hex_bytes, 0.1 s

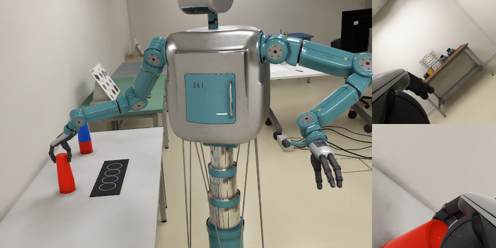R -633 666 1673, 0 100 0, -99 0 11, 51, tips 15 12 125, 21 79 126, 4 78 125. L 367 534 1005, 3 87 -50, -6 50 86, 96, tips 15 12 123, 21 -106 124, 4 -106 125. Base. Camera 826, -2 30 95, 100 7 0

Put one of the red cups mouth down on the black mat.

80A7FC71F8008008009ED800800800800800800800800800800800800800800800000800800800800800800800800800800800800
